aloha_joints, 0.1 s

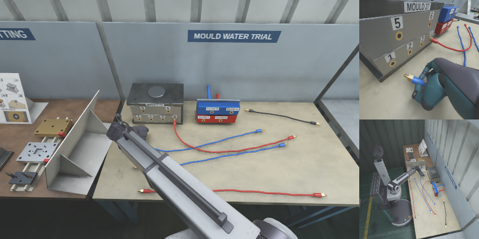R joints -46 78 183 -39 -74 138, 632 418 21, 40 27 -87, 31 -94 -15, 0, tips 18 36 105, 19 61 103, 7 32 69, -8 28 64, -17 31 56. Torso joints 695. Base. Camera 32 174 822, 66 1 -75, 2 -100 0
[-0.795, 1.360, 0.183, -0.682, -1.294, 2.414, 0.00, 0.018, 0.036, 0.105, 0.019, 0.061, 0.103, 0.007, 0.032, 0.069, -0.008, 0.028, 0.064, -0.017, 0.031, 0.056, 0.695, 0.000, 0.000, 0.000]

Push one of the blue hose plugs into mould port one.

[-0.799, 1.374, 0.201, -0.666, -1.374, 2.495, 0.00, 0.021, 0.059, 0.083, 0.023, 0.040, 0.089, 0.007, 0.033, 0.069, -0.008, 0.029, 0.063, -0.017, 0.031, 0.058, 0.695, 0.000, 0.000, 0.000]
